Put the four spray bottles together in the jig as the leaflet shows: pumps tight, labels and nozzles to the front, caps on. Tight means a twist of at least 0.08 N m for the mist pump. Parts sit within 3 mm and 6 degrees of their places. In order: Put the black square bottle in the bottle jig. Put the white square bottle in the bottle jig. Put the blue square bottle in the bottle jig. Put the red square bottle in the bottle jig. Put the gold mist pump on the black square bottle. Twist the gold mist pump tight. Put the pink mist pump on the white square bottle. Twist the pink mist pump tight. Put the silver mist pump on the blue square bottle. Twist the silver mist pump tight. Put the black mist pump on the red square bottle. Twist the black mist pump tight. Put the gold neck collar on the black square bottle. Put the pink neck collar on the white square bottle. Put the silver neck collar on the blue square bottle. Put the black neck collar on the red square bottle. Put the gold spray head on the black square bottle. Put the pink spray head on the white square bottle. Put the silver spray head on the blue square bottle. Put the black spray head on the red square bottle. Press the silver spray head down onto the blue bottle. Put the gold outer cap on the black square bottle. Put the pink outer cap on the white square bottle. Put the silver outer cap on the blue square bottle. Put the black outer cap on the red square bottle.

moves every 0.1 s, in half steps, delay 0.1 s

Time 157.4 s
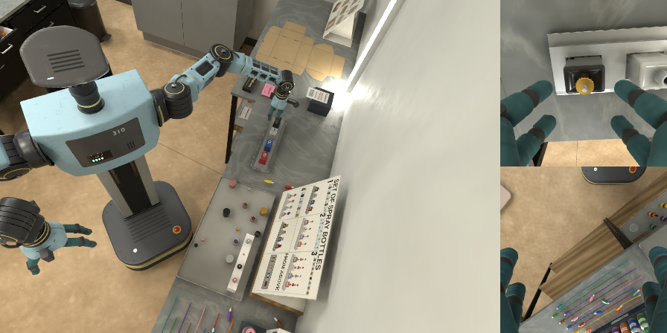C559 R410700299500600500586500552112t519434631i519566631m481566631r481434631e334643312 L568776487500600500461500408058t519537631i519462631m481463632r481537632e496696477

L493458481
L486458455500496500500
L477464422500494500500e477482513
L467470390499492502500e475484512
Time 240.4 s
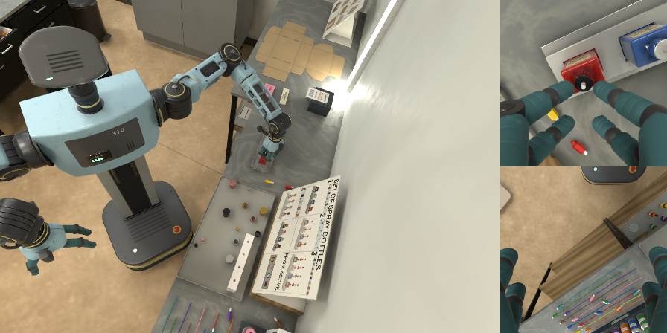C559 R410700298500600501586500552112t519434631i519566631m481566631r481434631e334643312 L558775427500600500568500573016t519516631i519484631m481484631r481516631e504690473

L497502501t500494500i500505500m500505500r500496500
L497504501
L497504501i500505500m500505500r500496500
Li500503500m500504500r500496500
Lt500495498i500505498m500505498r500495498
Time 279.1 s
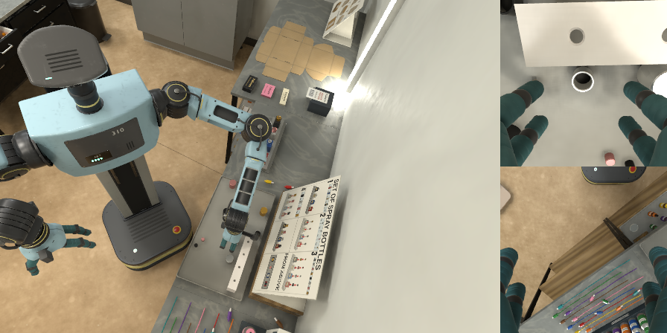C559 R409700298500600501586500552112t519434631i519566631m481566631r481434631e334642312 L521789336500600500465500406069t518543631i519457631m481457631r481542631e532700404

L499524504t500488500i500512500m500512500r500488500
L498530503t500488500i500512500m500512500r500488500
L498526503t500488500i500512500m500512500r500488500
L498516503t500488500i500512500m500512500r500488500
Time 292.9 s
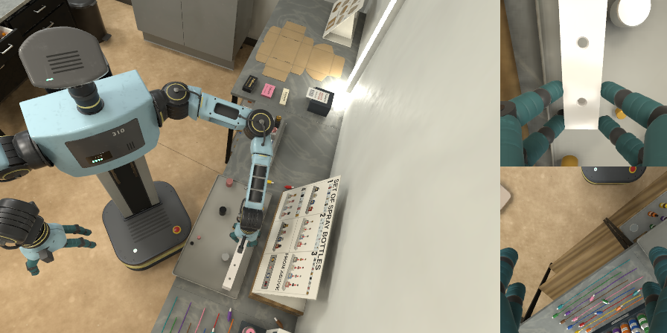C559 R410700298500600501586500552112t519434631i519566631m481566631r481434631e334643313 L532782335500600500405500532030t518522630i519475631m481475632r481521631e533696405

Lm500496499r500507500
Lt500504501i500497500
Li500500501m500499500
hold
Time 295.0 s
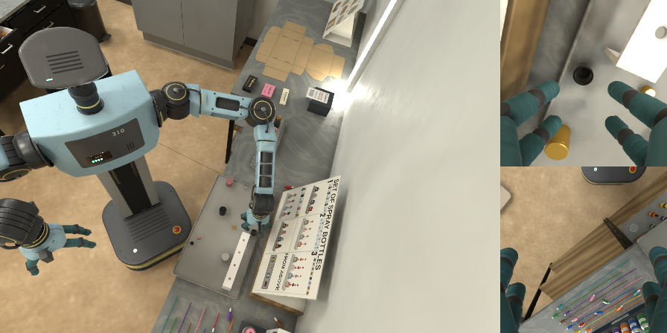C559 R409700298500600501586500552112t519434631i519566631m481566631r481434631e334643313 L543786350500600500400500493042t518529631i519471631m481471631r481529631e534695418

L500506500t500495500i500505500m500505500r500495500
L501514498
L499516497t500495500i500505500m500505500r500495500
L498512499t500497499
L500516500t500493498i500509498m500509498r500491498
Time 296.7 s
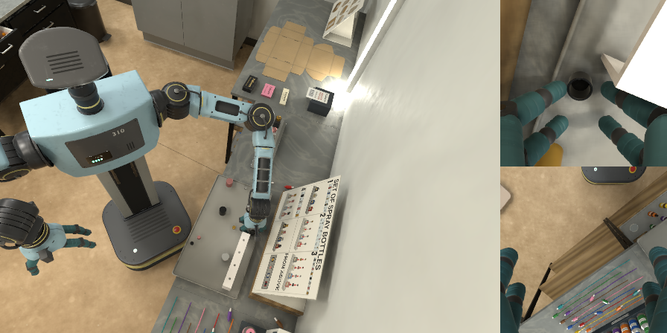C559 R410700298500600501586500552112t519434631i519566631m481566631r481434631e334643313 L541794350500600500400500493029t518523631i519477631m481477631r481522631e534698415

L487498501
L486498500
L486498500
L484498499
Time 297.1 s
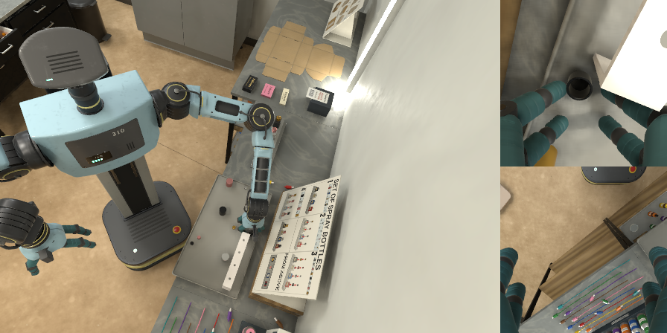C559 R410700298500600501586500552112t519434631i519566631m481566631r481434631e334643313 L539794350501600500400501493029t518523631i519477631m481477631r481522631e534698415

L484498499
L486498500
L489498502
L494496501
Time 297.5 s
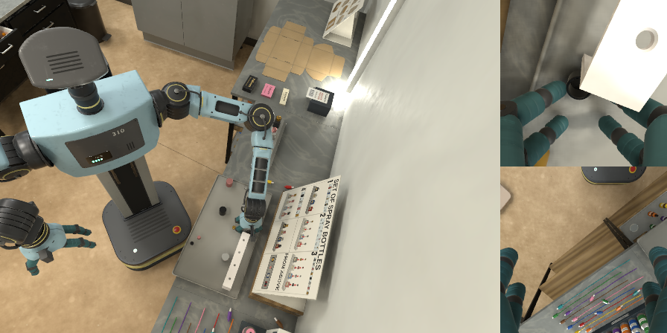C559 R410700298500600501586500552112t519434631i519566631m481566631r481434631e334643313 L537794349501600500400501493029t518523631i519477631m481477631r481522631e534698414

L499492502
L502482501
L502474501
L499476502
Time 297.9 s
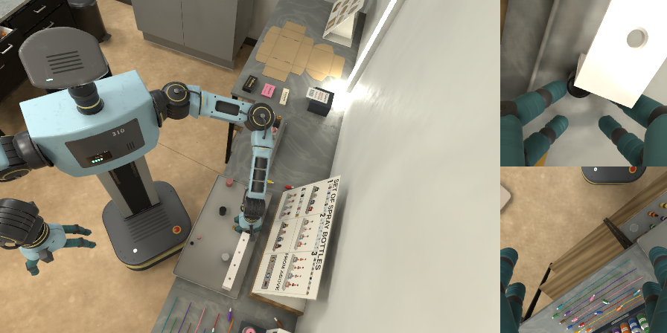C559 R410700298500600501586500552112t519434631i519566631m481566631r481434631e334643313 L536793349500600500400500493029t518523631i519477631m481477631r481522631e534698415

L499486502
hold
hold
hold
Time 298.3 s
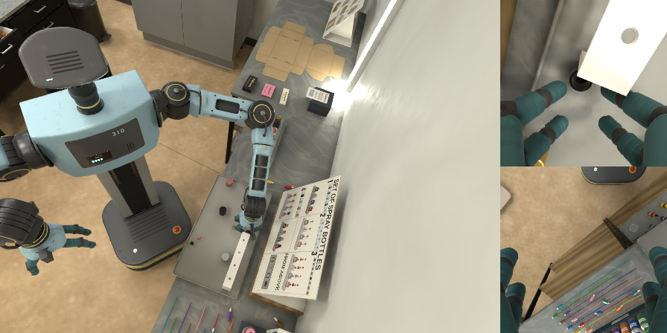C559 R410700298500600501586500552112t519434631i519566631m481566631r481434631e334643313 L536790350500600500400500493029t518523631i519477631m481477631r481522631e534697416

L500490507501504503500t500503500i500497500m500497500r500503500
L500482514501510503500
L504468527500518500500
L506462538500524500500i500499500
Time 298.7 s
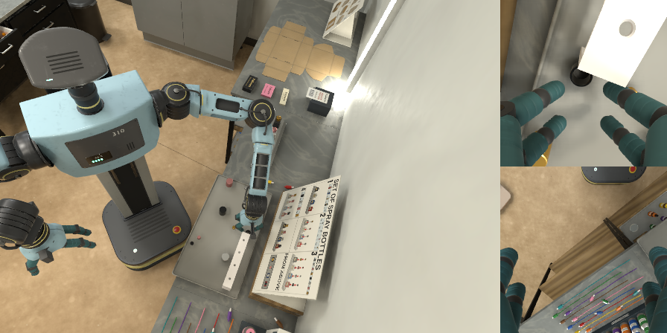C559 R410700298500600501586500552112t519434631i519566631m481566631r481434631e334643313 L537788351500600500400500497034t518525631i519475631m481475631r481525631e534696417

L505476532500520500500
L503494521
L501506510500506500500
hold
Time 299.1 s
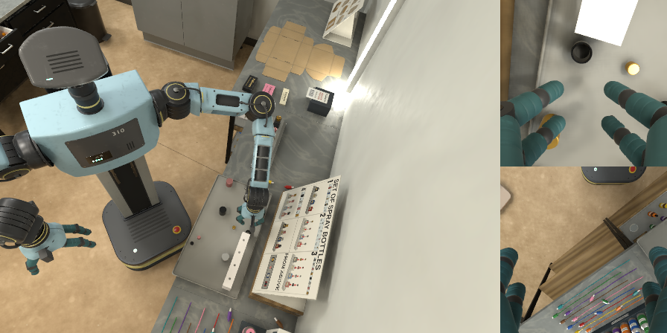C559 R409700298500600501586500552112t519434631i519566631m481566631r481434631e334643313 L537785355500600500400500507034t518525631i519475631m481475631r481525631e534694423

L499502502
hold
hold
L500498486500508500500
L501498469500518500500
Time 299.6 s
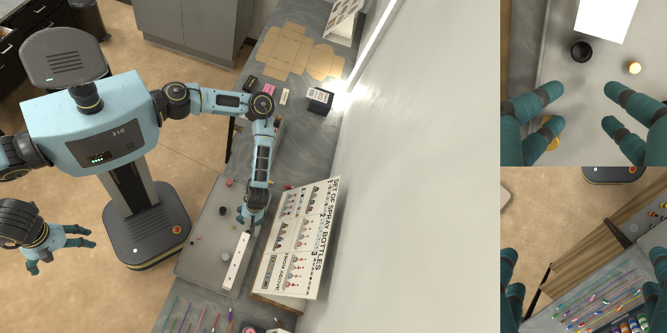C559 R410700298500600501586500552112t519434631i519566631m481566631r481434631e334643313 L538786356500600500400500508034t518525631i519475631m481475631r481525631e534694423

L502502461500522500500
L501506465500520500500
L501516477500514500500
L499524490
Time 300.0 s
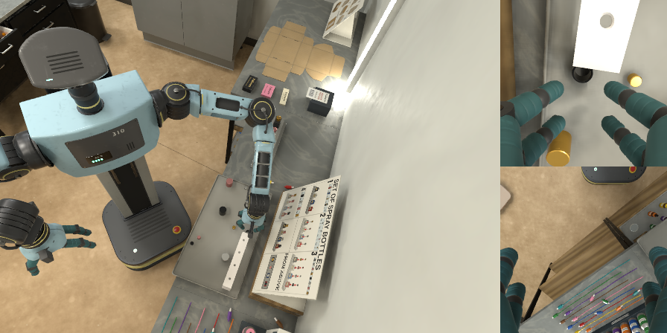C559 R410700298500600501586500552112t519434631i519566631m481566631r481434631e334643313 L538786350499600500402499519034t518525631i519475631m481475631r481525631e534695418

L498530499
L499532502
L499528502
L499524502
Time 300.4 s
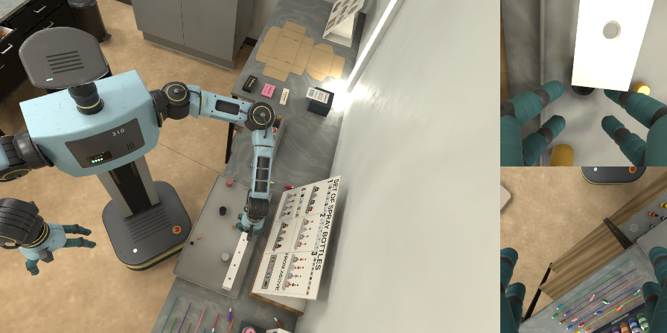C559 R410700298500600501586500552112t519434631i519566631m481566631r481434631e334643313 L538791349499600500402499521034t518525631i519475631m481475631r481525631e534697415

hold
hold
hold
hold
Lt500494500i500506500m500506500r500494500
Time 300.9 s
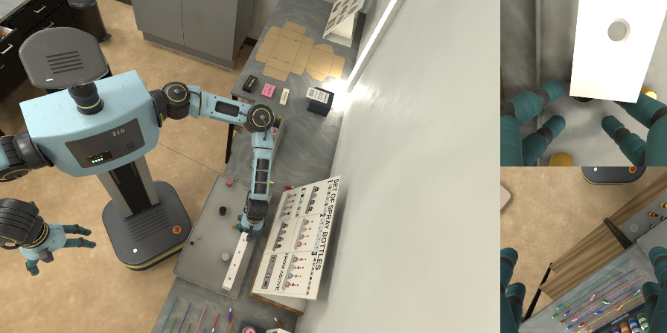C559 R410700298500600501586500552112t519434631i519566631m481566631r481434631e334643313 L538794349499600500402499521034t518525631i519475631m481475631r481525631e534699414

Lt500498500i500502500m500502500r500498500
Lt500495498i500507498m500507498r500493498
Lt500495500i500505500m500505500r500495500
Lt500496500
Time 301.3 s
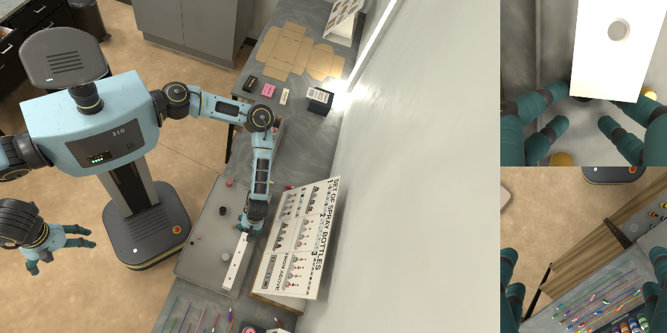C559 R410700298500600501586500552112t519434631i519566631m481566631r481434631e334643313 L538794349499600500402499521025t519521630i519480630m481479630r481521630e534699414

Lt500497501i500503501m500503501r500497501
Lt500496500i500504500m500504500r500496500
Lt500498499i500503499m500503499r500497499
L499488502t500495498i500508497m500507497r500493497
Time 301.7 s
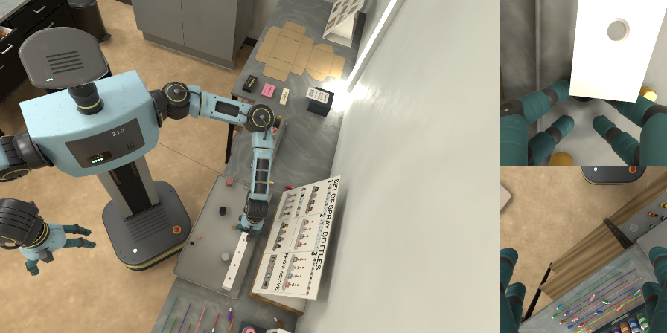C559 R409700298500600501586500552112t519434631i519566631m481566631r481434631e334643313 L538794349499600500402499521019t518517631i519482631m481484631r481516631e534699414

L499474504t500493497i500513495m500510496r500490496
L502452518
L507436540t500492498i500513496m500507498r500493498
L514430576
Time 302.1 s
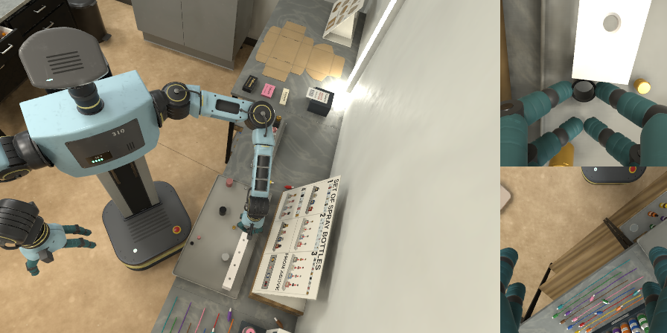C559 R410700298500600501586500552112t519434631i519566631m481566631r481434631e334643313 L539789350500600500402500521017t518517630i519483631m481493627r481507627e534697416

L519430609i500513495
L526438632t500492497
L527446645502502501500
L527456647
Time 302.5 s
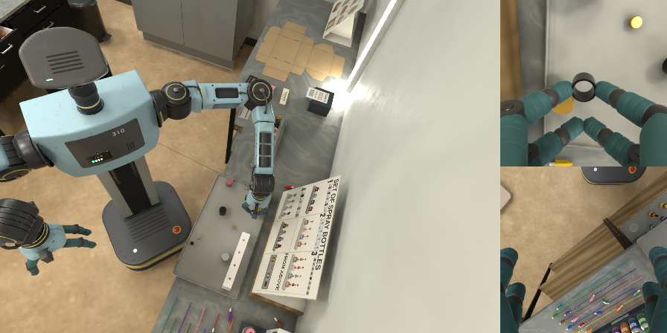C559 R410700298500600501586500552112t519434631i519566631m481566631r481434631e334643313 L542778368500600499402500522016t518516631i519484631m481493628r481507628e532692435

L528462650
L529468653
Re499500497 L527472655e417488608
L527476655502502501500e415490597
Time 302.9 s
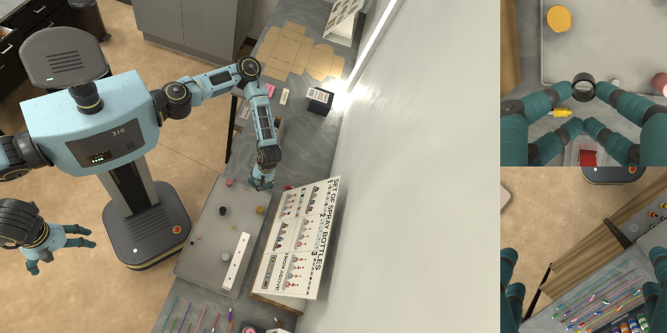C559 R410700298500600501586500552112t519434631i519566631m481566631r481434631e334643312 L547771393500600499403500522016t518516631i519484631m481493628r481507628e522688457

L527480655e412492583
L527484655e417490568
L527488652e423490555
L523496635e436494542
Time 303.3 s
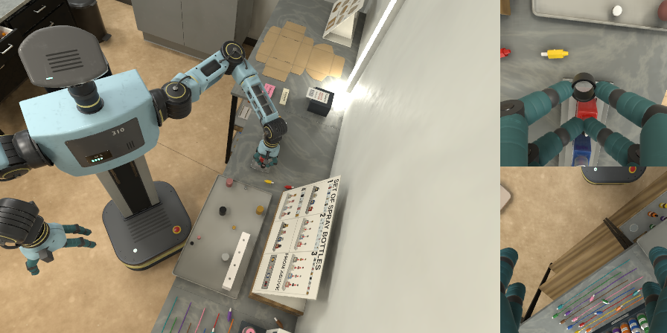C559 R410700298500600501586500552112t519434631i519566631m481566631r481434631e334643312 L552768419499600499403500523016t518516631i519484631m481493628r481507628e507687472

L519502613e452496529
L512512577e473498516
L506518545e488498507
L504514519
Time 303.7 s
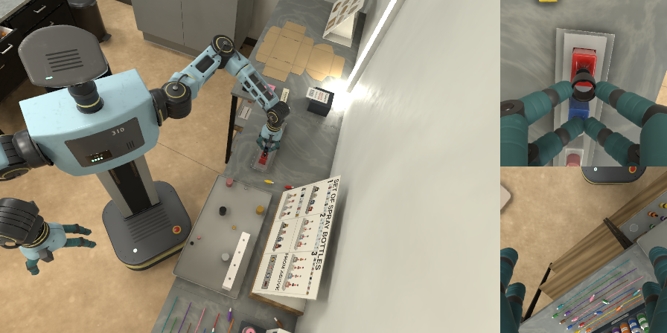C559 R410700298500600500586500552112t519434631i519566631m481566631r481434631e334643312 L555769436499600499403499523016t518516631i519484631m481493628r481507628e498686477

L500508507
L499502502501500498500
hold
L497498501
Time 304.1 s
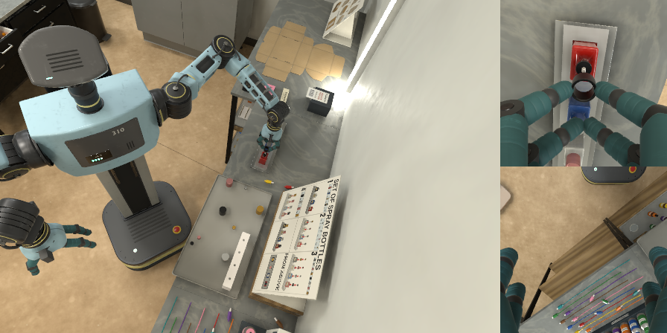C559 R410700298500600501586500552112t519434631i519566631m481566631r481434631e334643312 L556771438499600500403499523016t518516631i519484631m481493628r481507628e498686477

hold
L498502496
L495508489
L494514487
L494514487
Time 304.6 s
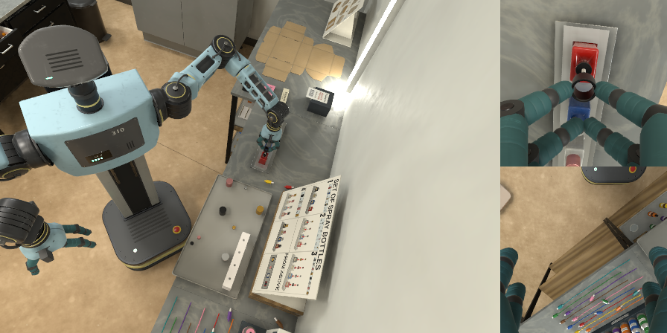C559 R410700298500600501586500552112t519434631i519566631m481566631r481434631e334643312 L556771437500600500403500523016t518516631i519484631m481493628r481507628e498686477

L497514491
L496514495
L498514499
L497518501
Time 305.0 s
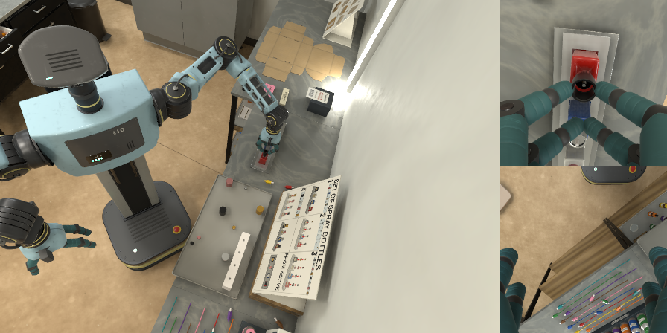C559 R410700298500600501586500552112t519434631i519566631m481566631r481434631e334643312 L555774435500600500403500523016t518516631i519484631m481493628r481507628e500686476

L497520501
L497520501
L497514501
hold
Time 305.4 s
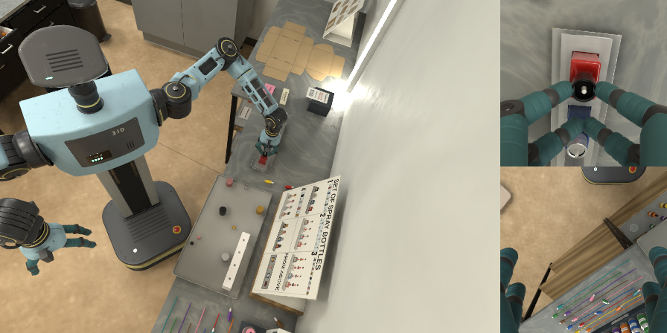C559 R410700298500600501586500552112t519434631i519566631m481566631r481434631e334643312 L555777435500600500403500523016t518516631i519484631m481493628r481507628e501686475

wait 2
Lt500496499i500507498m500501500r500499500
L500498500t500501500i500501500m500499500r500499500
Lt500502500i500498500m500498500r500502500
L499496502t500504500i500496500m500496500r500504500
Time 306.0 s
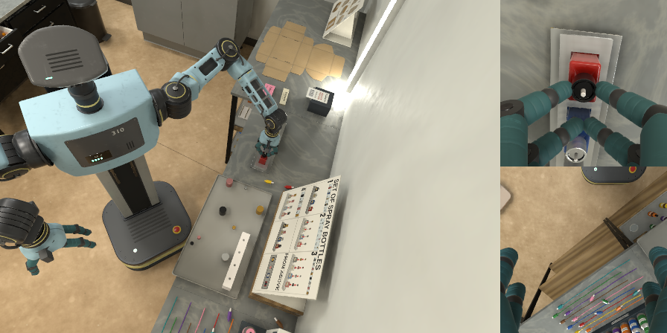C559 R410700298500600501586500552112t519434631i519566631m481566631r481434631e334643312 L555778435500600500403500523018t518517631i519483631m481493628r481507628e501686475

L497486501t500510500i500489500m500486502r500515502
L497474498t500521500i500479500m500473503r500527503
L492462487500496500500t500517500i500482500m500475502r500525502e488498507
L484456470500488500500t500510500m500482501r500518501e488500507
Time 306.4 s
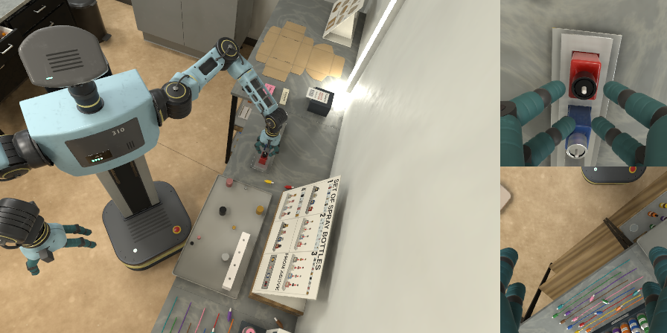C559 R410700298500600501586500552112t519434631i519566631m481566631r481434631e334643312 L555777435500600500403500523040t518529631i519473631m481480630r481520630e501686476

L470462437500474500500e505502496
L456474404500460500500e524504485
L444490377500448500500m500498500r500502500e542506473
L435500362500442500500e556510458
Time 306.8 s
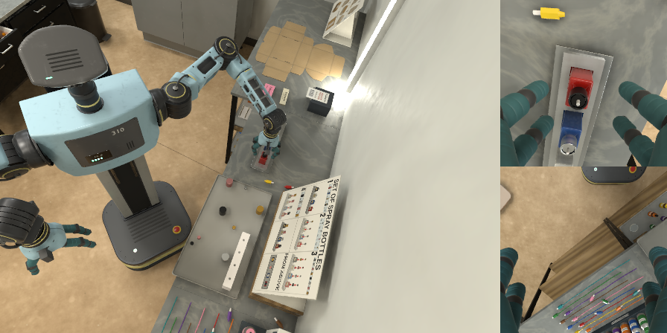C559 R410700299500600500586500552112t519434631i519566631m481566631r481434631e334643312 L551770426500600500401500511061t518538631i519461631m481463631r481537631e501686475

L432510357500440500500m500499500r500501500e572510445
L430514356500440500500e581512429
L430520356497440501500e585514410
L430524356497440501500
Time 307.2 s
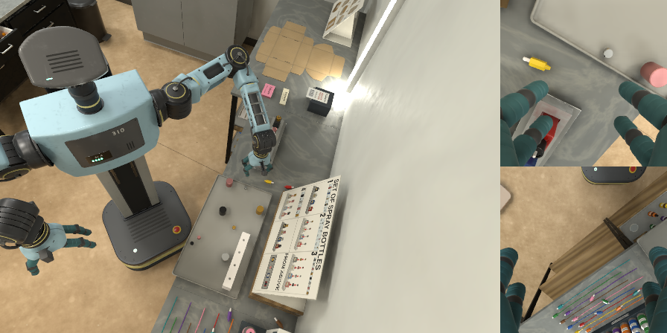C559 R410700298500600501586500552112t519434631i519566631m481566631r481434631e334643312 L541772402500600501403500477061t518539631i519461631m481462631r481538631e513688467

L432528357498438499500
L432532357498438499500
L433538358498440499500
L434544363497444501500
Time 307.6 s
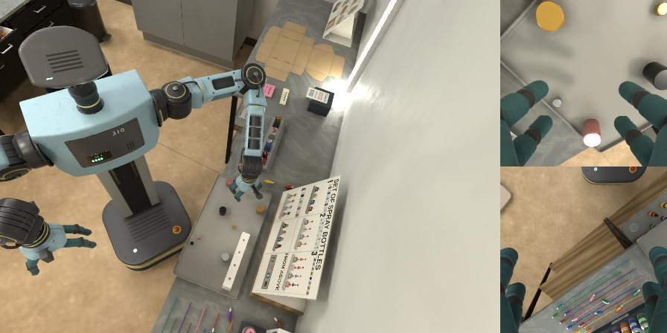C559 R410700298500600500586500552112t519434631i519566631m481566631r481434631e334643312 L530776378500600501417501445061t518539631i519461631m481462631r481538631e527690447

L442550380497450501500e531520355
L451552403497460501500
L470548437498474499500
L484540470498486499500
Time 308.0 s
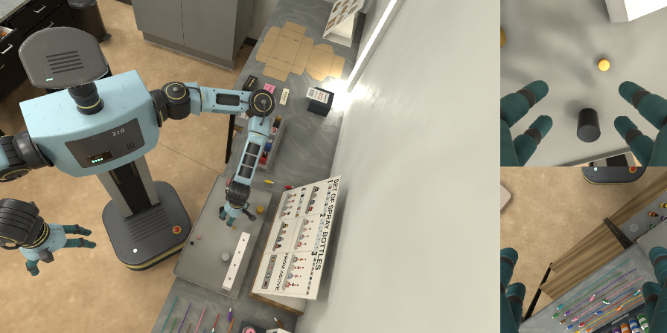C559 R410700298500600501586500552112t519434631i519566631m481566631r481434631e334643312 L521785357500600502437501423061t518539631i519461631m481462631r481538631e534693423

L494526491
hold
hold
hold
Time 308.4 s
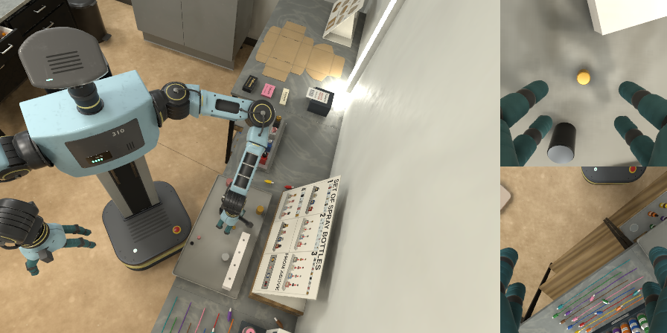C559 R409700298500600501586500552112t519434631i519566631m481566631r481434631e334643312 L519790353500600501441501419061t518539631i519461631m481462631r481538631e534696416

hold
L503512499498500499500t500494500i500506500m500506500r500494500
L503524499t500488500i500512500m500512500r500488500
L503530499t500488500i500512500m500512500r500488500
L500526500t500488500i500512500m500512500r500488500
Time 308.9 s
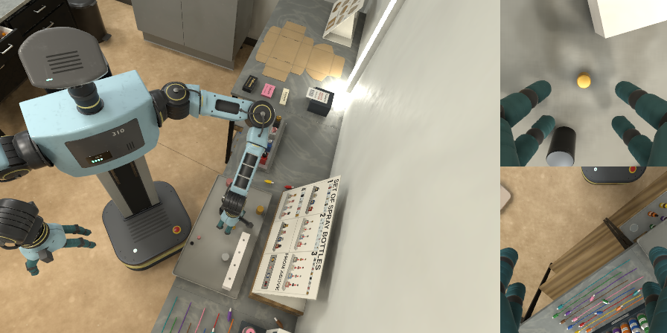C559 R409700298500600501586500552112t519434631i519566631m481566631r481434631e334643312 L519792353500600501442501419051t518533631i519466631m481466631r481533631e534696416

Lt500488500i500512500m500512500r500488500
L499506502t500488500i500512500m500512500r500488500
Lt500489500i500512500m500512500r500488500
L501502503t500495498i500507498m500507498r500493498
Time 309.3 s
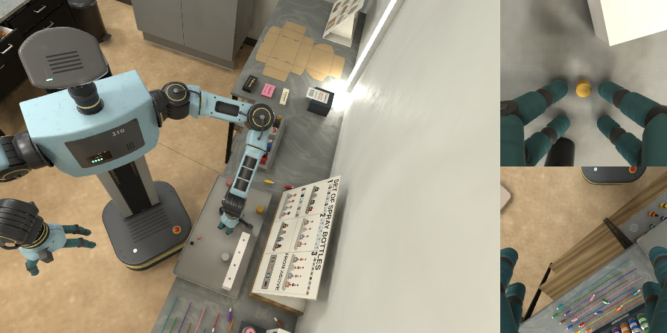C559 R409700298500600501586500552112t519434631i519566631m481566631r481434631e334643312 L519795352500600500441500419022t518519631i519480631m481481631r481519631e534698415

Lt500487495i500518493m500518493r500482493
Lt500481491i500527486m500526486r500474486
Lt500480491i500528485m500525486r500475486
L499498502t500482491m500520488r500480488
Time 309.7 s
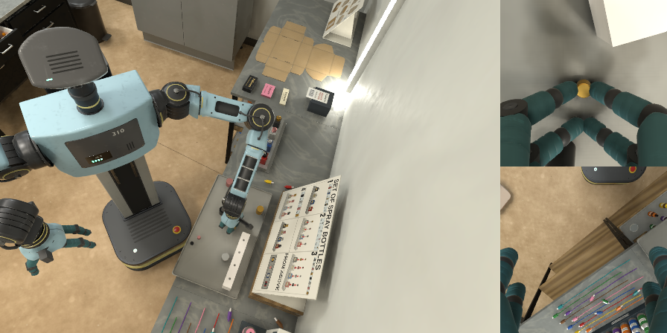C559 R410700298500600501586500552112t519434631i519566631m481566631r481434631e334643312 L519795353500600500441500419008t518512630i519488630m481494628r481506628e534698415

L499486502
L501470503t500483492
L502444511
L508420527500502500500
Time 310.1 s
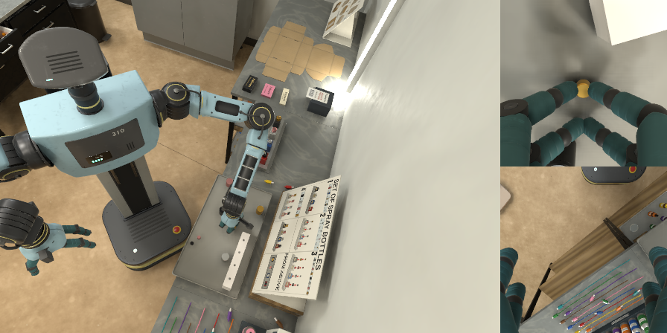C559 R410700298500600501586500552112t519434631i519566631m481566631r481434631e334643312 L519793353500600500441500419007t518511630i519488630m481495628r481505628e534697416

L519406558499506502500
L532402590500510500500
L542414618502514501500
L548428635502516501500
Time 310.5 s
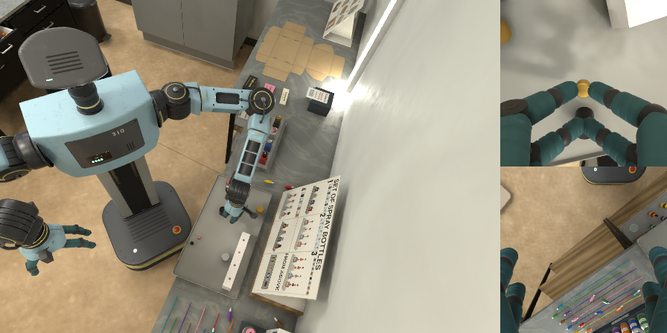C559 R409700298500600501586500552112t519434631i519566631m481566631r481434631e334643312 L522779361500600499439500421007t518511630i519488630m481495628r481505628e533692430

L553446645502518501500
L554458651502518501500
L555466653503518499500e401492629
L554474655503518499500e396496611
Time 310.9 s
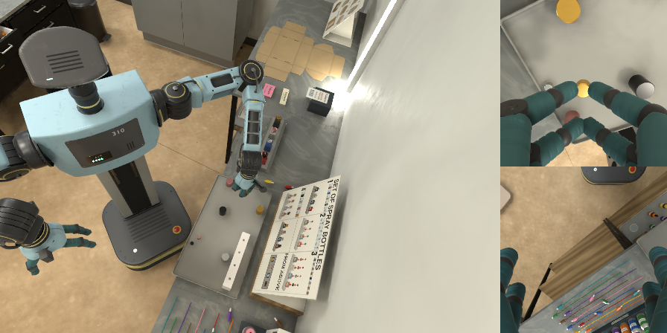C559 R410700298500600501586500552112t519434631i519566631m481566631r481434631e334643312 L531769384500600499432499427007t518511630i519488630m481495628r481505628e522689456

L554480655503518499500e396496592
L555486656503518499500e399496577
L557490657503518499500
L556492659503518499500
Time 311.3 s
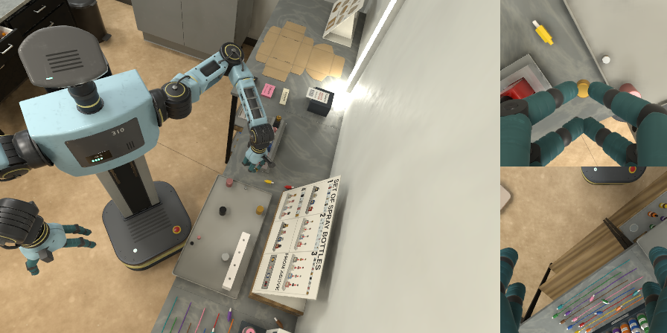C559 R410700298500600501586500552112t519434631i519566631m481566631r481434631e334643312 L540765409500600499424499434007t518511630i519488630m481495628r481505628e504688473

L556496659503518499500e435490534
L556498659503518499500e446494524
L557502657501518498500e463500516
L557504657501518498500e476502508
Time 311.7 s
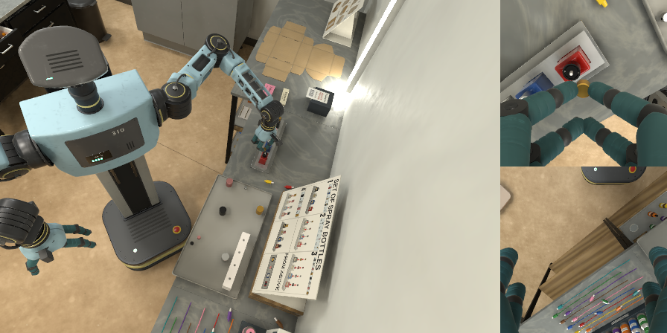C559 R410700298500600501586500552112t519434631i519566631m481566631r481434631e334643312 L550764435500600499418499443007t518511630i519488630m481495628r481505628e492687480

L555506656501518498500e491506503
L555510656501518498500e507510497
L555512656503518499500e517514492
L555516653503518499500e533522486
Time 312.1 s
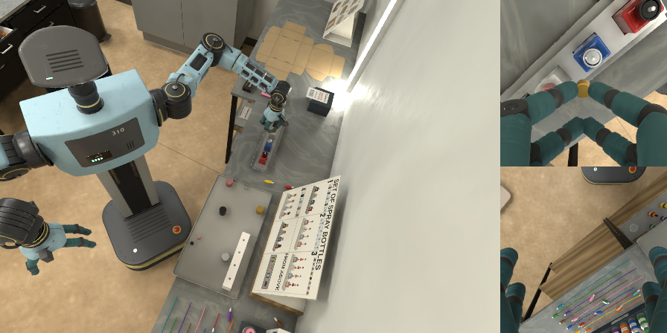C559 R410700298500600501586500552112t519434631i519566631m481566631r481434631e334643312 L560765461499600499412499452007t518511630i519488630m481495628r481505628e489688481

L548520637504516498500
L540522617502514497500
L527522583502510497500
L516522549
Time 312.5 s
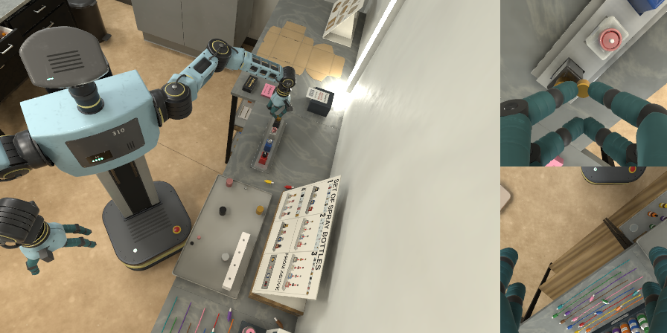C559 R410700299500600501586500552112t519434631i519566631m481566631r481434631e334643312 L568769485499600499408499460007t518511630i519488630m481495628r481505628e495692478

L507516522
L503508509i500528484
hold
L499500502503500499500
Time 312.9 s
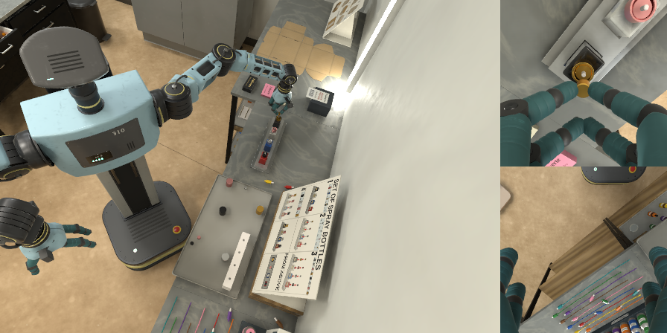C559 R410700298500600501586500552112t519434631i519566631m481566631r481434631e334644312 L570772491500600499407500462007t518511630i519488630m481495628r481505628e499694476

hold
L497498501
hold
L498500496
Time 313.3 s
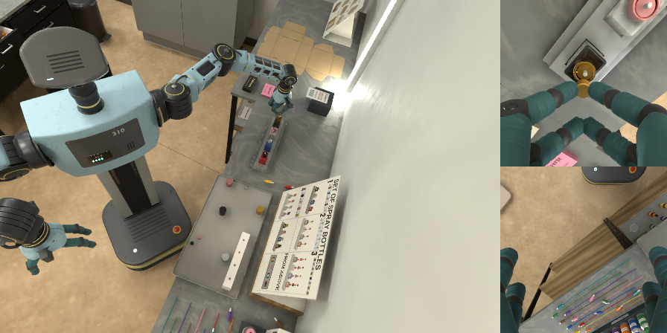C559 R410700298500600501586500552112t519434631i519566631m481566631r481434631e334643312 L570772491500600500407500462007t518511630i519488630m481495628r481505628e499694476

L499504490
L502506487
L500506488
L500506493
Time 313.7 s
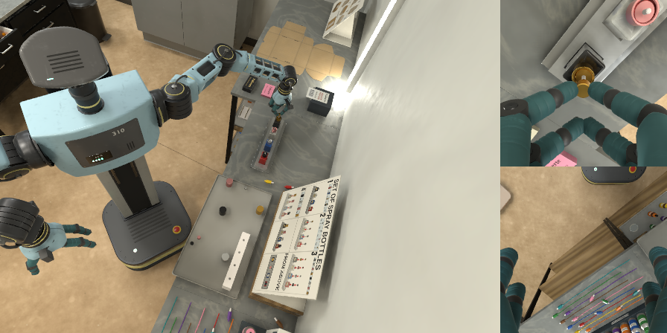C559 R410700298500600501586500552112t519434631i519566631m481566631r481434631e334643312 L571773490500600500407500463007t518511630i519488630m481495628r481505628e499694476

L498506496
L498508499
L497512501
L497514501
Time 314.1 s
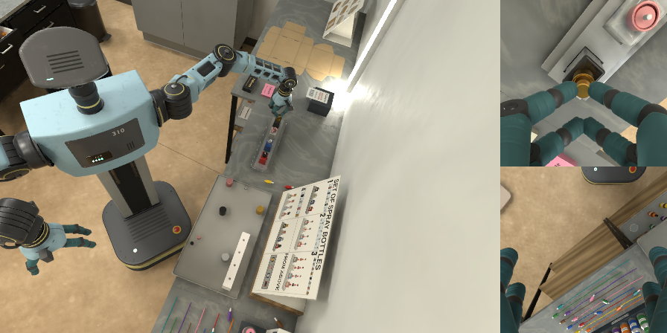C559 R409700298500600501586500552112t519434631i519566631m481566631r481434631e334643312 L571774489500600500407500462007t518511630i519488630m481495628r481505628e499694476

L497518501
L497518501
hold
L497508501
